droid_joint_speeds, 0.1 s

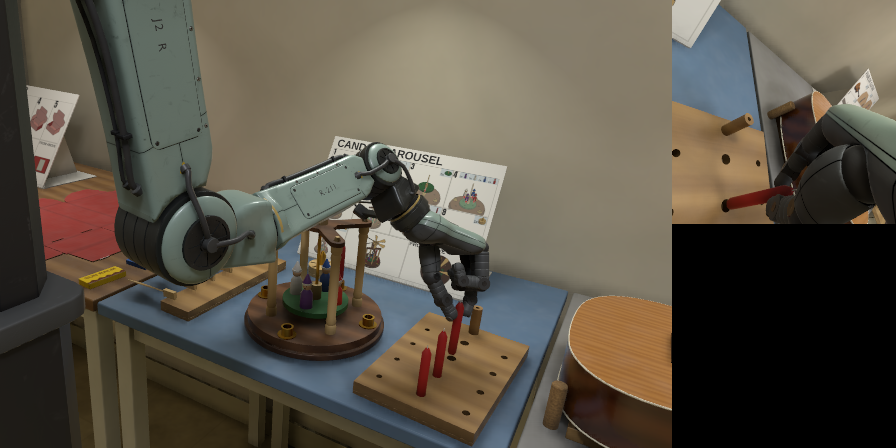R joints 11 3 96 -39 -71 28, 535 -219 114, -18 -33 -93, 75 -66 9, 0, tips 20 44 149, 22 71 150, 8 52 84, -13 49 74. Torso joints 780. Base. Camera -276 -415 527, 83 44 -34, 49 -87 7

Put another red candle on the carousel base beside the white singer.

[-0.18, -0.16, 0.47, -0.02, -0.31, -0.15, 1.00, 0.000, 0.000, 0.000, 0.000, 0.000, 0.000, 0.000, 0.001, -0.014, 0.000, 0.005, -0.010, 0.000, 0.000, 0.000, 0.00]
